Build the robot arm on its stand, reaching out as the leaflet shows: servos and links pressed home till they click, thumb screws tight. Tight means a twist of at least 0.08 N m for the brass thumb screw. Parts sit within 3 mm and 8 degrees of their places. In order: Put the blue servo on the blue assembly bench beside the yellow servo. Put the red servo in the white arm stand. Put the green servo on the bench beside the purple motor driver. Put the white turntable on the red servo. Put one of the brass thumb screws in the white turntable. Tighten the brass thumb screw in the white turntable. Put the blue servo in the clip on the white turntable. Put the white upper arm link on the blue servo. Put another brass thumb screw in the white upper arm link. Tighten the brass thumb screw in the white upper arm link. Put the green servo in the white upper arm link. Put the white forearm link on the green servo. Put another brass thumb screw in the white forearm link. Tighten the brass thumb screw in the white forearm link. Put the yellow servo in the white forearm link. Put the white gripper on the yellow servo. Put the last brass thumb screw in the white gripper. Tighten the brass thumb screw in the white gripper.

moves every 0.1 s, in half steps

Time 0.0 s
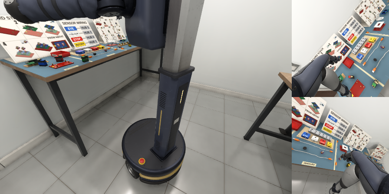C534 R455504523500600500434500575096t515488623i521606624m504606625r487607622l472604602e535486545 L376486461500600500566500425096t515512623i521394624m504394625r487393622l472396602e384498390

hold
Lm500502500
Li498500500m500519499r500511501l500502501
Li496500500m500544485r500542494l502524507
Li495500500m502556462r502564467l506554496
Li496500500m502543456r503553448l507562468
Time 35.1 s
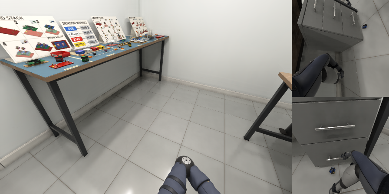C534 R549719129550578537559500419096t515488623i524605624m506606625r490540566l478539560e440686089 L611686233557582507488500599000t514458624i517449625m507455563r490457556l478459551e550653325

R500540500e500540500 L500538500e500540500
R500538500e500540500 L500538500e500540500
R500536500e501538499 L499536499e500540500
R500530500e503536497 L499530499e501540499
R500520500e503526497 L500520500e500530500
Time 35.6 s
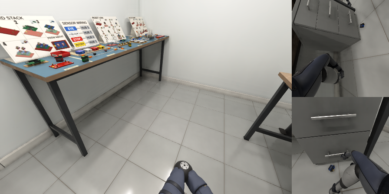C534 R549729129550578537559500419096t515488623i524605624m506606625r490540566l478539560e441697089 L611696232557582507488500599000t514458624i517449625m507455563r490457556l478459551e551664325

R500510500e501512499 L500510500e500514500
Le501502499
hold
hold
R513520501500502500500t500503501i500494501m500497500
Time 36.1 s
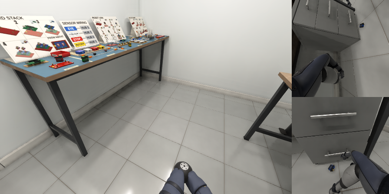C534 R549730129551578536559500419096t515488623i524605624m506606625r490540566l478539560e441699089 L611696232557582507488500599000t514458624i517449625m507455563r490457556l478459551e551666325

R527542500500504500500t500511501i500485501m500488500
R538560502500504500500t500512501i500486501
R545568503500506500500t500512500i500489500m500488500
R551578500500508500500t500511500i500489500m500488500
R554584500500508500500t500512500i500496500m500488500e539546541
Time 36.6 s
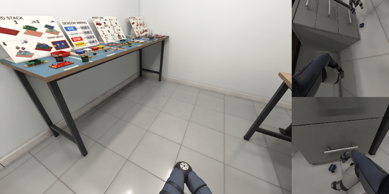C534 R560746129552578534555500416071t515503624i524587626m506591625r490540566l478539560e449711097 L611696232557582507488500599000t514458624i517449625m507455563r490457556l478459551e551666325

R554586500500508500500t500507500i500496500m500495500e542540540
R554580497500508497500t500505500i500497500m500495500e540538542
R554572497499506499500t500503500i500497500m500498500r500501499l501500499
R558560496500506500500t500512499i500493499m500493499r500501498l501500498
R555544493t500503500i500499500m500498500r500500499l500500499
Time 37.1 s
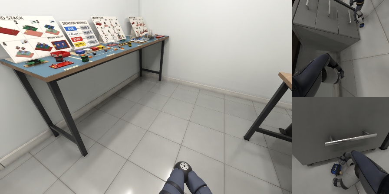C534 R575767128554578531550500413052t515514624i524581625m506581625r490540566l479539559e461720108 L611697232557582507488500599000t514458624i517449625m507455563r490457556l478459551e551665325

R548530492t500499500m501500500r500500501
R538520494r500500501l500500501
R527512494
R515506495m500501500
R508502497
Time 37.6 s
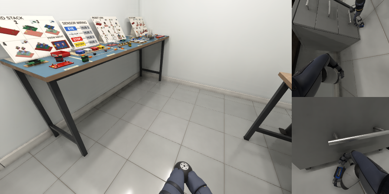C534 R584772127555578531549500413050t515513624i523577626m506579625r490540566l479539560e469722113 L611697232557582507488500599000t514458624i517449625m507455563r490457556l478459551e551665325

Ri501505500
Ri501506500m500504501 L500500503
Ri502507500
Ri502508500m500505501
R507500498
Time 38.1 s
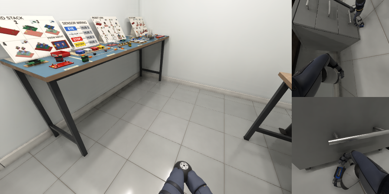C534 R584773127555578530549499413051t515513624i523578626m506579625r490540566l479539560e469722113 L611697233557582507488500599000t514458624i517449625m507455563r490457556l478459551e550665325

R508508497501500499500i502509499m500505500e508496497
R510516495503500497500t500502500i502507499m500503500
R511520494i502508500
R510520492503498500500i502510500m501503500 L500500497
R508518491i502512500
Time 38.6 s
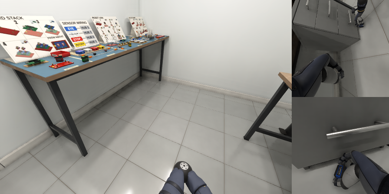C534 R585777127557576530548499412048t515514624i524576625m506580625r490540566l479539560e469723115 L611697233557582507488500599000t514458624i517449625m507455563r490457556l478459551e551665325

R507514493t500504500i501501501m501497500
R507508493t500505500i500498501m500495500
R507504493t500505500i500496500
R507504495501496501500t500504500i500495500m500494500
Rt500504500i500495500m500494500
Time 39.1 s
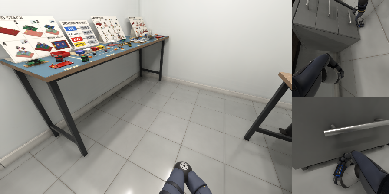C534 R585778126558576529547498412039t515519624i524572625m506574626r490540566l479539560e469724116 L611697233557582507488500599000t514458624i517449625m507455563r490457556l478459551e551665325

Rt500499500i500501500m500494499
Rm500493499
Rm500493499
hold
R503502503m500494500
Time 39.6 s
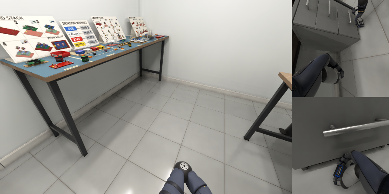C534 R585778126558576530547498412038t515516624i523570625m507569626r490540566l479539560e469724116 L611697233557582507488500599000t514458624i517449625m507455563r490457556l478459551e551665325

R500494503t500506499i501500500m500497499
R496482504t501515498i500495500m499494498r500500498l500500498
R485472505t501523495i499490498m499491496r500500497l501500497
R471470509t501522495i499490497m499489495
R458472516t501516497i499491498m500490497r500500497l501501497
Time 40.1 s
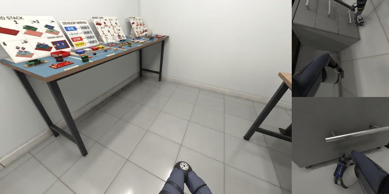C534 R581772128557576531548499413035t515519624i523569625m506569625r490540563l479539557e466723113 L611697233557582507488500599000t514458624i517449625m507455563r490457556l478459551e551665325

R449472518r500500497e455494481
R437464519t501517497l500500498e448490477
R432454519t502520496i499490498m499489496r500500497l500500498e444488476
R437442516t502522495i499489497m499488495l500500498e451482474
R445434510t502523495r500501497l500501498
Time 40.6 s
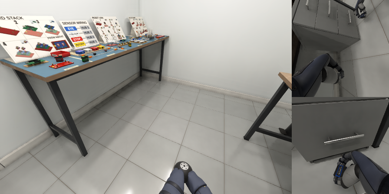C534 R565761133557576531548499412035t515519624i523569625m506568626r490540560l479540554e452720107 L611697233557582507488500599000t514458624i517449625m507455563r490457556l478459551e551665325

R453434504l500501498
R460438499r500501498l500501498
R464446498
R469454499e482476478
R476464500r500501499e488480481
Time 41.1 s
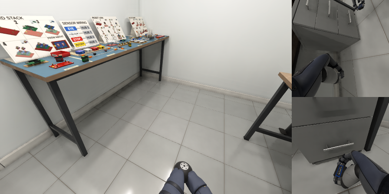C534 R553744133557576531548499413034t515519624i523569625m506568625r490541557l478541551e444714100 L611697233557582507488500599000t514458624i517449625m507455563r490457556l478459551e551665325

R483472501t502520496i499491498m500490497
R492484500t502517497i499493498m500492497
R496494499r499501499
hold
hold
hold
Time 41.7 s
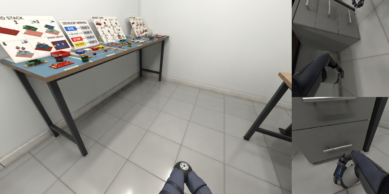C534 R551741133557576531549500413035t515519624i523569625m506568626r490542556l478541551e442712099 L611697233557582507488500599000t514458624i517449625m507455563r490457556l478459551e551666325

R500492500494492500500
R501482499489480501500
R501476496485472502500
R501472493480468504500
R500466492476462503500
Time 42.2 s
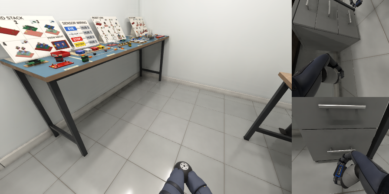C534 R551737132549581532565491424035t515519624i523569625m506568626r490542556l478541551e442705093 L611697233557582507488500599000t514458624i517449625m507455563r490457556l478459551e551666325

R500460492475456501500
R500458492473452503500i500492498m500491497r500501500
R501458490472452504500t501518496
R501458490473454503500
R501458493473452503500t501520496i499491498m499490497e507436471
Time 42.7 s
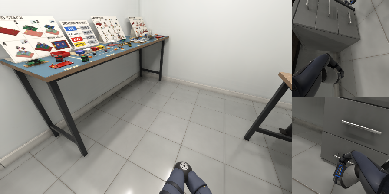C534 R551726129533590528590478464035t515519624i524569625m507568626r490543556l478541551e443688083 L611697233557582507488500599000t514458624i517449625m507455563r490457556l478459551e551666325

R501458493473452503500t501522495i498490498m499489496e510438477
R501458493472452501500t501523495i498489498
R500460494470452503500
R500460494472452504500t502520496i499491498m500490497
R500460494472452504500t502522495i499490497m500489496
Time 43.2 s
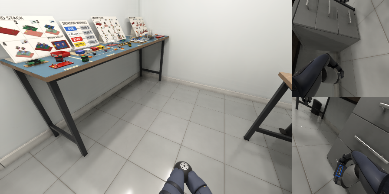C534 R550715127521597514596477514035t515519624i523569625m506568626r490543556l478541551e446674078 L611697232557582507488500599000t514458624i517449625m507455563r490457556l478459551e551665325

R500462494472452501500t502523495i499489497
R498460496473452503500t501516497i500492498m499491497
R498460493472452504500
R498460493470454503500t502518497i499492498
R500462494473454503500t502517497
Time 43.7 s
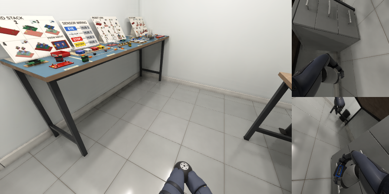C534 R550704125516599495580490560035t515519624i524569625m506568626r490543556l478541551e453668077 L611697233557582507488500599000t514458624i517449625m507455563r490457556l478459551e551665325

R500466494476458503500
R500472497479464502500t502519496i499491498
R500478497482472502500t501517497i499492498m500492497
R500482497487478502500
R499490499493488502500
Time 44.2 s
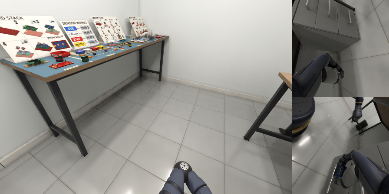C534 R550697123517597483558504581035t515518624i523569625m506568626r490543556l478541551e461665077 L611697233557582507488500599000t514458624i517449625m507455563r490457556l478459551e551665325

hold
R501500499500500500500
hold
hold
hold
R499498501 L500498500
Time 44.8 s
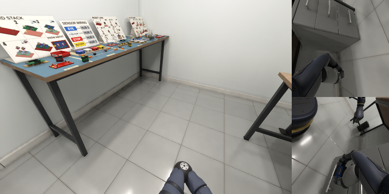C534 R550696123517597482555506583035t515518624i523569625m506568626r490543556l478541551e461665077 L611697233557582507488500599000t514458624i517449625m507455563r490457556l478459551e551665325

R499494501e499488499 L500494500
R499486499e499482499 L500488500e500490500
R499480499e499480499 L500480500e500482500
R500474500e500474500 L500474500e500474500
R500468500e500470500 L500468500e500470500
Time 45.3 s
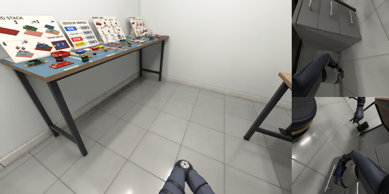C534 R550691123517597482555506583035t515518624i523569625m506568626r490543556l478541551e461660077 L611691233557582507488500599000t514458624i517449625m507455563r490457556l478459551e551662325

R500462500e501466501 L500462500e500468500
R500458500e501462501 L500458500e500464500
R500452500e501456501 L500452500e500458500
R500450500e500454500 L500450500e500454500
R500454500e500454500 L500454500e500454500
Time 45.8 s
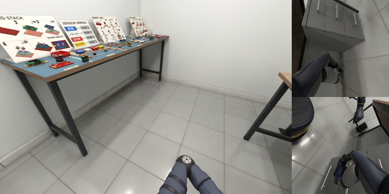C534 R550678123517597482555506583035t515518624i523569625m506568626r490543556l478541551e461649077 L611678232557582507488500599000t514458624i517449625m507455563r490457556l478459551e551651325

R500456500e500456500 L500458500e500456500
R500456500e500456500 L500458500e500456500
R500458500e500456500 L500458500e499456501
R500456500e500456500 L500454500e500456500
R500454500e500456500 L500454500e500456500
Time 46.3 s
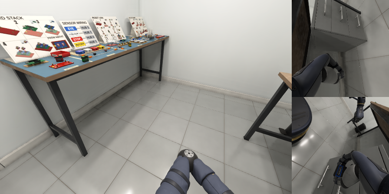C534 R550666123517597482555506583035t515518624i523569625m506568626r490543556l478541551e461636077 L611666232557582507488500599000t514458624i517449625m507455563r490457556l478459551e551638325

R500456500e500456500 L500456500e499456501
R500456500e500456500 L500458500e499456501
R500456500e500456500 L500456500e500454500
R500454500e500456500 L499454501e500454500
R500458500e500458500 L500458500e499458501
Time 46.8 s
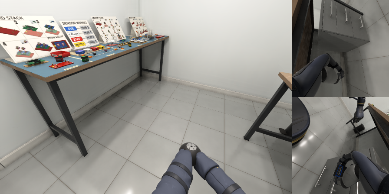C534 R550653123517597482555506583035t515518624i523569625m506568626r490543556l478541551e462624077 L611654233557582507488500599000t514458624i517449625m507455563r490457556l478459551e551626325

R500458500e500456500 L500458500e500458500
R500454500e500456500 L500456500e500458500
R500456500e500456500 L500456500e500456500
R500458500e500456500 L500456500e500456500
R500454500e500456500 L500456500e500456500
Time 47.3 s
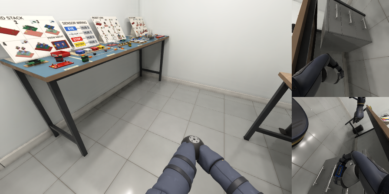C534 R550643123517597482555506583035t515518624i523569625m506568626r490543556l478541551e462612077 L611643233557582507488500599000t514458624i517449625m507455563r490457556l478459551e551614325

R500456500e500458500 L500458500e500456500
R500458500e500458500 L500458500e500456500
R500456500e500456500 L500456500e500458500
R500454500e500456500 L500454500e500458500
R500456500e500456500 L500456500e500456500
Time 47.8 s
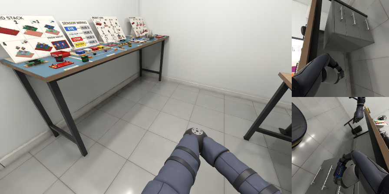C534 R550630123517597482555506583035t515518624i523569625m506568626r490543556l478541551e462600077 L611631233557582507488500599000t514458624i517449625m507455563r490457556l478459551e551602325

R500458500e500456500 L500458500e500456500
R500458500e500458500 L500458500e499456501
R499454501e500456500 L499454501e500456500
R499460501e500460500 L499460501e500460500
R500462500e500464500 L500464500e500464500
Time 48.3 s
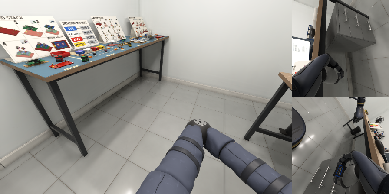C534 R550618123517597482555506583035t515518624i523569625m506568626r490543556l478541551e462588077 L611618233557582507488500599000t514458624i517449625m507455563r490457556l478459551e551590325

R500464500e500464500 L501464499e500464500
R500462500e500460500 L500460500e500460500
R500460500e500460500 L500460500e500462500
R499458499e500460500 L500460500e500460500
R500462500e500462500 L500462500e500462500
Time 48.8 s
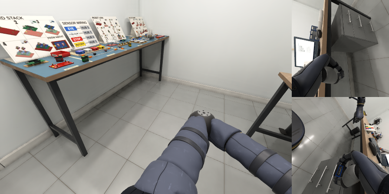C534 R550607123517597482555506583035t515518624i523569625m506568626r490543556l478541551e462577077 L611607233557582507488500599000t514458624i517449625m507455563r490457556l478459551e551579325

R500462500e500462500 L500462500e500462500
R500462500e500462500 L500462500e500460500
R500466500e497462500 L500466500e499462501
R500472500e497464500 L500470500e499460501
R500478500e497472500 L499478499e499470501
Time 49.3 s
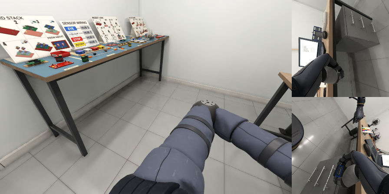C534 R550598123517597482555506583035t515518624i523569625m506568626r490543556l478541551e461566077 L611599233557582507488500599000t514458624i517449625m507455563r490457556l478459551e551568325

R499484501e500484500 L500484500e499482501
R500490500e500494500 L499492501
Re500500500
hold
hold
hold
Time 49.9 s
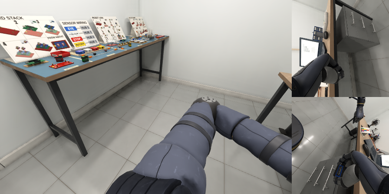C534 R550596123517597482555506583035t515518624i523569625m506568626r490543556l478541551e461565077 L611597233557582507488500599000t514458624i517449625m507455563r490457556l478459551e550565325

R499494501 L500496500
R499488501e499488499 L500488500e501496499
R500482500e499478499 L500480500e501486499
R500474500e500472500 L500474500e500474500
R500468500e500468500 L500468500e500466500
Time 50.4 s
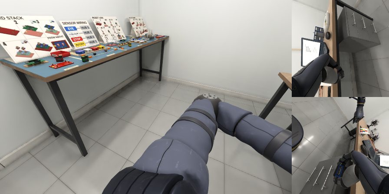C534 R550591123517597482555506583035t515518624i523569625m506568626r490543556l478541551e461560077 L611592233557582507488500599000t514458624i517449625m507455563r490457556l478459551e551562325

R500460500t500517497e500464500 L500462500e500464500
R500454500e500460500 L500454500e501462499
R500448500e500454500 L500448500e501458499
R500452500e500454500 L500452500e500456500
R500456500e500456500 L500456500e500456500
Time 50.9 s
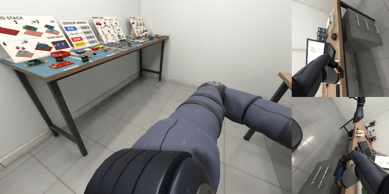C534 R550579123517597482555506583035t514518624i523569625m506568626r490543556l478541551e462549077 L611579233557582507488500599000t514458624i517449625m507455563r490457556l478459551e551551325

R500456500e500456500 L500456500e500456500
R500452500e500454500 L500454500e500454500
R500454500e500456500 L499454499e500454500
R500456500e500456500 L499456501e500456500
R500460500e499460499 L500460500e500460500
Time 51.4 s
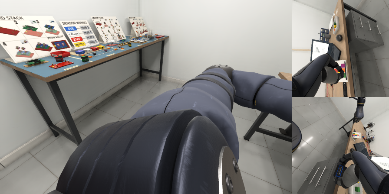C534 R550567123517597482555506583035t514518624i523569625m506568626r490543556l478541551e462536077 L611568233557582507488500599000t514458624i517449625m507455563r490457556l478459551e551538325

R499462499e497462500 L500462500e500462500
R497460500e499460499 L500460500e499460499
R499454501e500456500 L500456500e500456500
R500454500e500456500 L500454500e500454500
R500454500e500456500 L500456500e500456500
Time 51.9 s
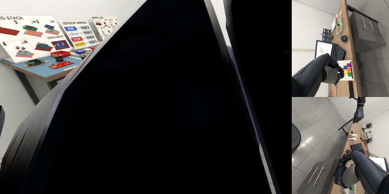C534 R550554123517597482555506583035t514518624i523569625m506568626r490543556l478541551e461525077 L611555233557582507488500599000t514458624i517449625m507455563r490457556l478459551e551527325

R500454500e500454500 L500456500e500456500
R500456500e500454500 L499456501e500456500
R500460500e500460500 L499458501e500458500
R500462500e500462500 L499462499e500460500
R500458500e500458500 L500458500e500460500
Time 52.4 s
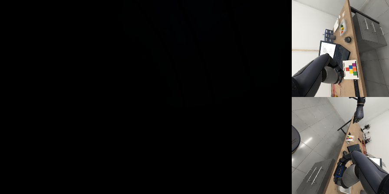C534 R550543123517597482555506583035t514518624i523569625m506568626r490543556l478541551e461513077 L611543233557582507488500599000t514458624i517449625m507455563r490457556l478459551e551515325

R500458500e500460500 L500460500e500460500
R500460500e500462500 L500462500e500460500
R500458500e500460500 L500458500e500458500
R500456500e500456500 L500456500e500458500
R499458501t502517497e500456500 L500458500e500458500
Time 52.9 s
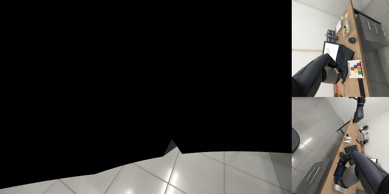C534 R550531123517597482555506583035t514518624i523569625m506568626r490543556l478541551e462501077 L611531233557582507488500599000t514458624i517449625m507455563r490457556l478459551e551503325

R499458501e500458500 L500460500e500458500
R500458500e500458500 L500458500e500458500
R500458500e500458500 L500456500e500458500
R500460500e500458500 L500460500e499458501
R500468500e497460500 L499468501e499458501
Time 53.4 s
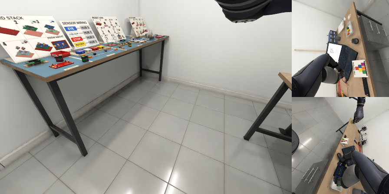C534 R550520123517597482555506583035t515518624i523569625m506568626r490543556l478541551e462490077 L611520233557582507488500599000t514458624i517449625m507455563r490457556l478459551e551492325

R500476500e497470500 L499476501e499464501
R500482500e497482500 L499482499e500478500
R500490500e500490500
hold
hold
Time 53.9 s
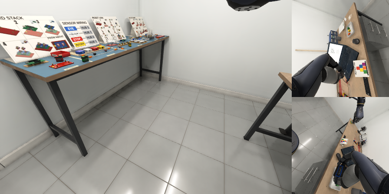C534 R550517123517597482555506583035t515518624i523569625m506568626r490543556l478541551e461485077 L611518233557582507488500599000t514458624i517449625m507455563r490457556l478459551e551486325

hold
B500500501
B500500504
B500500509
B500500515
B500500521
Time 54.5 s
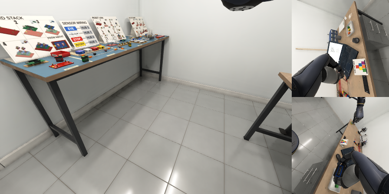C534 R552517124518597482554506584035t515518624i523569625m506568626r490543556l478541551e465485077 L611517235557582508486500599000t514458624i517449625m507455563r490457556l478459551e548486327

L500498503 B500500527
B500500532
R500498503 B500500538
B500500543
L500500503 B500500549
